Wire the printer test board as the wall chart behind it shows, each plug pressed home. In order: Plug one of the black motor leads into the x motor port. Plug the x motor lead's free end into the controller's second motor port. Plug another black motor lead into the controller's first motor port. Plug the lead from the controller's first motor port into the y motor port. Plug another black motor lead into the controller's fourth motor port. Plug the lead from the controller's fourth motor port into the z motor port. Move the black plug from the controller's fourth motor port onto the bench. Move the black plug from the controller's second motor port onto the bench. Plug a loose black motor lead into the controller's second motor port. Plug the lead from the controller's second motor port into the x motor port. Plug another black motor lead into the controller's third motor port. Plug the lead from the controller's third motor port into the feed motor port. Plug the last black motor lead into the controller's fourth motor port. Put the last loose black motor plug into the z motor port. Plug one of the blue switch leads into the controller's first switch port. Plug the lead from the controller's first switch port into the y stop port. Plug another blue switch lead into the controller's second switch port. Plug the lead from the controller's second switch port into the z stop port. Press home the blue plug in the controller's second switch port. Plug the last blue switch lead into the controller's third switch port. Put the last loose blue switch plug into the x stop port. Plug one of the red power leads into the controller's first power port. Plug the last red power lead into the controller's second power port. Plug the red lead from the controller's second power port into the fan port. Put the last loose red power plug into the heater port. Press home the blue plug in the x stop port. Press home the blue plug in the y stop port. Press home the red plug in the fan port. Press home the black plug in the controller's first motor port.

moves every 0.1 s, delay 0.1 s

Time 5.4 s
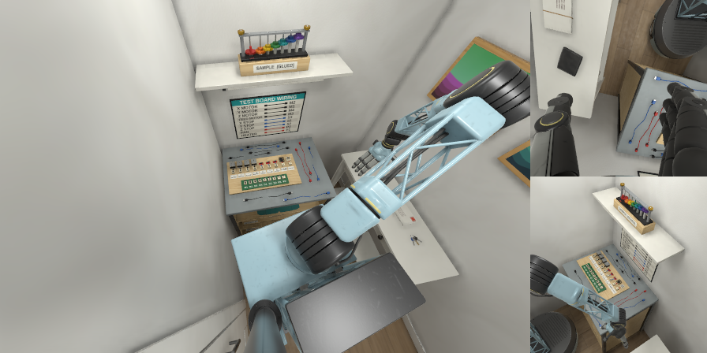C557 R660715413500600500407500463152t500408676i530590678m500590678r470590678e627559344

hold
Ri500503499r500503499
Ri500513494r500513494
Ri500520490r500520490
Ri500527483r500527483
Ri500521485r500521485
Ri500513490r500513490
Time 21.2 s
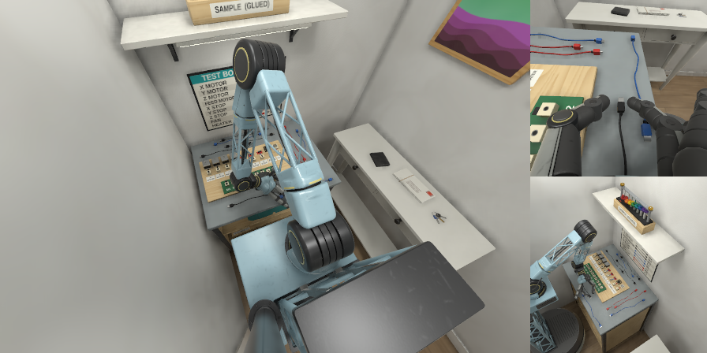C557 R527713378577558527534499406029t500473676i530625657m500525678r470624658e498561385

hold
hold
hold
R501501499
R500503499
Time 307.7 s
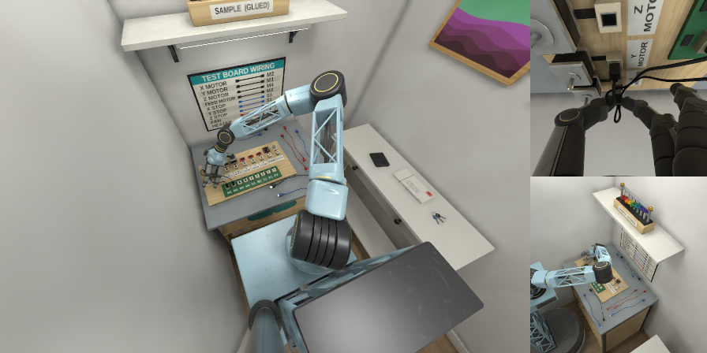C557 R421705394449583479530495405008t500483676i530594677m500515678r470594676e558591403

R508500501506502485500
R507501501505503486500
R505501501505503488500t500513494m500482491
R504501501t500497502i500531480m500506504r500531481
R502500500501500498500t500500502m500502504
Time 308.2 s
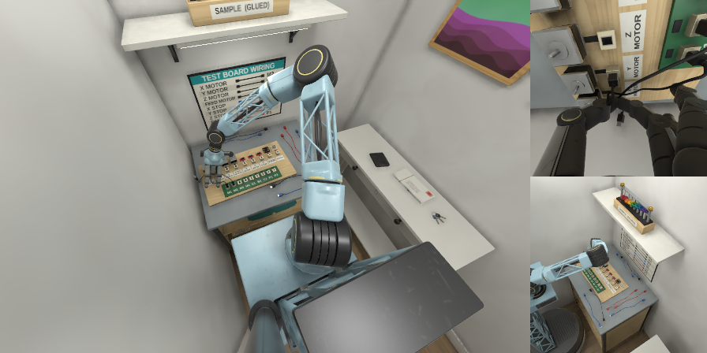C557 R426706395469594489525497403000t500488674i530594677m500505675r470594676e541572398

R500499500498499504500t500501502m500500503
R497497500496498510500t500504501m500496501e531525509
R494497499494497514500t500505500m500494500
R493497499494497516500t500506499m500495499
R492498498494498516500t500507499
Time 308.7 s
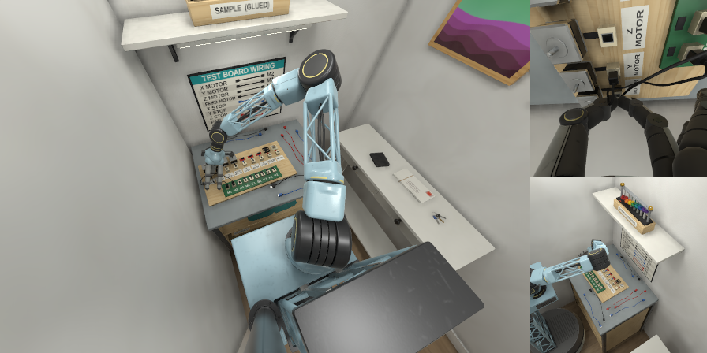C557 R424704395461591485528496404000t500487677i530625657m500507680r470625657e549579400

R493498498494498514500t500506498i500499501m500491496
R496499500495499511500t500512494i500494505m500480490r500497503
R498501501497500507500t500518491i500493506m500471484r500493506
R499501500499500504500t500502499i500492506m500499498r500491507
Rr500498502
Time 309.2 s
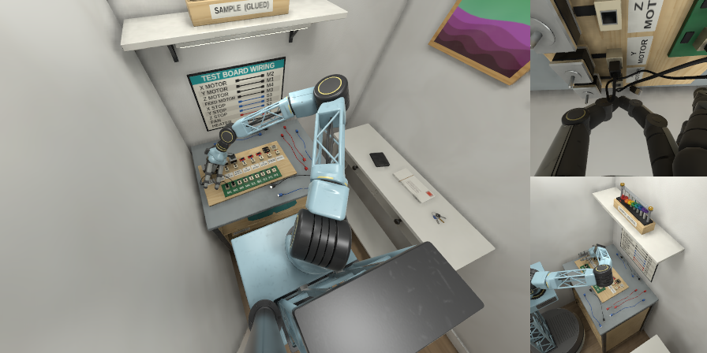C557 R421704394443579476531494405000t500490676i530619662m500507679r470620661e564599404

Ri500501499r500501499
Rt500509496i500502499m500485493r500501499
Rt500512494i500497502m500480490r500497502
Rt500512494i500492506r500494505
Rt500513494i500492506m500479490r500492506
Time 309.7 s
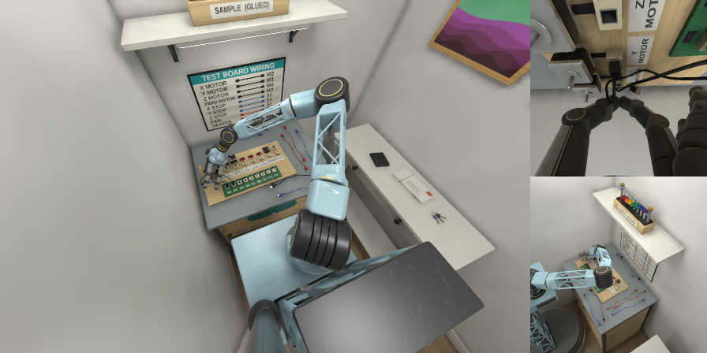C557 R421704394442578476531494405000t500491676i530615664m500508679r470617663e565599404

Rt500514493i500492505m500477488
Ri500494504r500497502
Ri500495503r500497502
Rt500514493i500495503m500476488r500496502
Rt500515493r500496502
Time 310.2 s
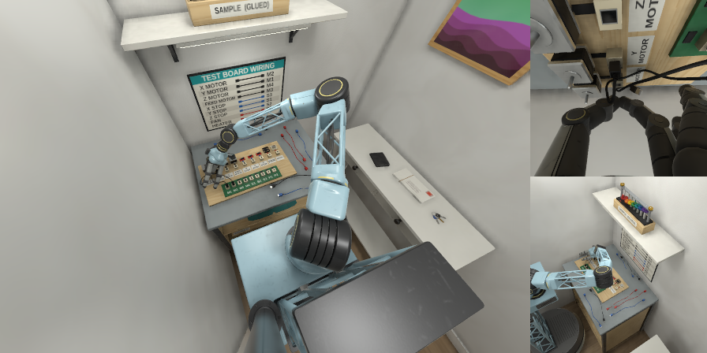C557 R421704394442578476531494405000t500491676i530605671m500508678r470609669e565599404

Rt500514493i500496502r500496502
Rr500495503
Ri500497501r500494503
hold
Rr500497501
hold
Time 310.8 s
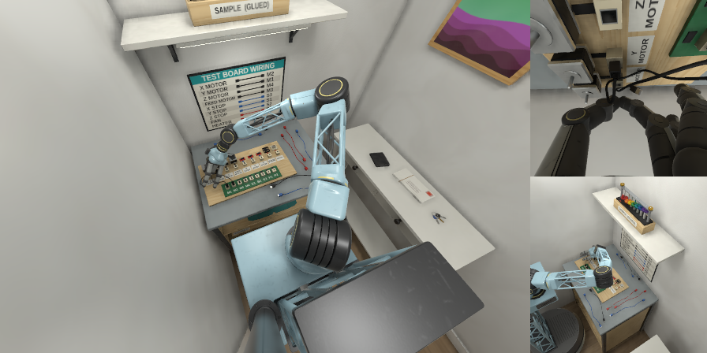C557 R421704394442578476531494405000t500491676i530599674m500508678r470599674e565599404

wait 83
R503496501t500513494i500501500m500477489r500501500
R506492502t500508496i500510495m500485493r500510495
R510487504t500498499i500519488m500498498r500519488
R512483504t500498500i500522484m500500499r500519488
R513481504t500495500i500515489m500504499r500515488
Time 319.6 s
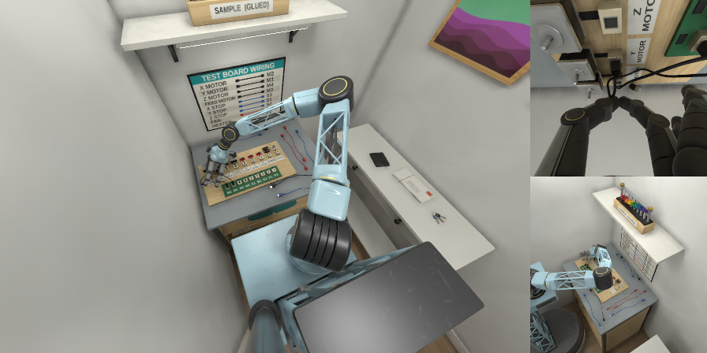C557 R425699396442578476531494405000t500489675i530616664m500509678r470616664e570597402

R512480504t500493500i500509493m500507500r500509493
R511480505t500490500m500509500r500505496
R511481505t500489500m500511500
R509482504t500488500m500511500
R508485503t500491500m500509500
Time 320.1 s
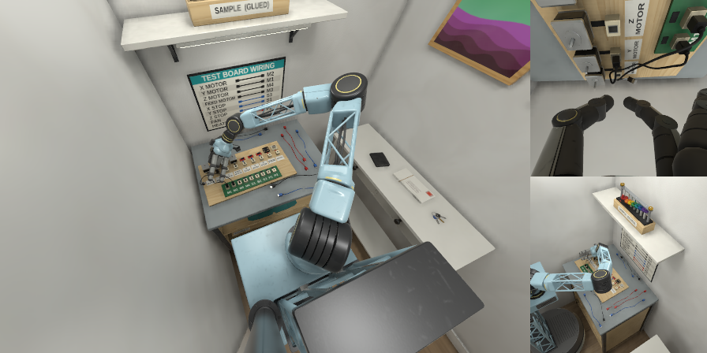C557 R430690398442578476531494405019t500478676i530625657m500520678r470625657e576593399

R505489501
R504492501
hold
Rt500499500
hold
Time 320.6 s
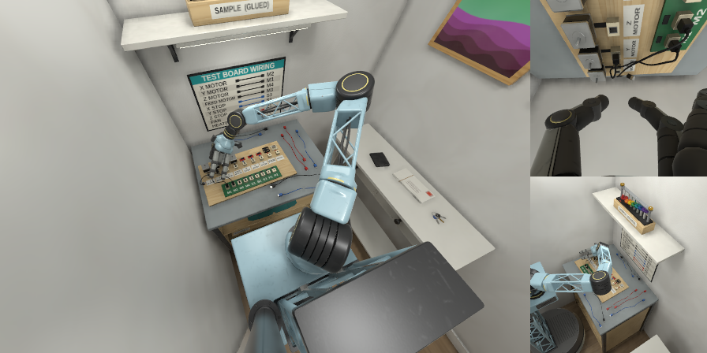C557 R432685398442578476531494405033t500471676i530625657m500527678r470624657e579591398

hold
R511499499t500501500m500499500
R523499498500499499500m500498500
R535498496501498498500t500507498i500497502m500490497r500498501e530500487
R541499495501497498500t500502500i500499500m500498500r500500499
R541501493501497498500t500504499i500499500m500494499r500501499
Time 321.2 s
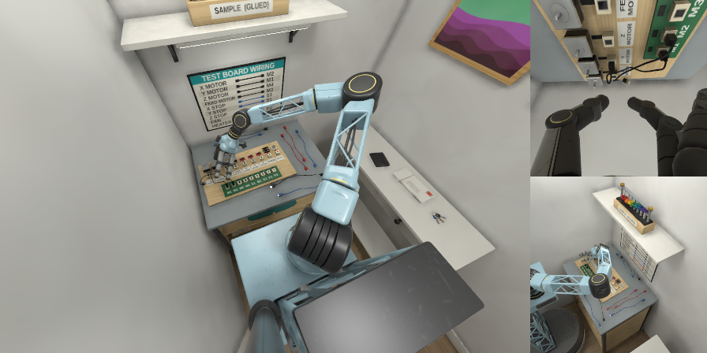C557 R442684397444579476533495406025t500474675i530623659m500522677r470621660e590590393

R538503492501497498500t500509498i500495504m500487496r500500499
R533503490501497497500t500500501i500502499m500500501r500505496
R530503490501497497500m500507502
R525502490502498497500
R520503489502497498500r500504496
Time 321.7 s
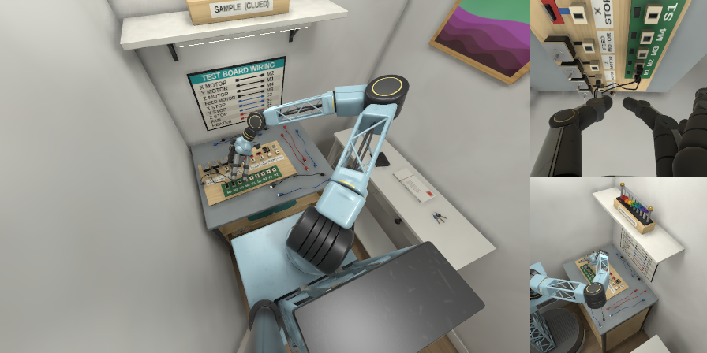C557 R461686393448582476537496407022t500476675i530625657m500521677r470622660e603587385

R514505488501497498500r500503497
R510508487500498498500t500499500r500503497
R504515485500499498500r500504496
R497521483
R491527484
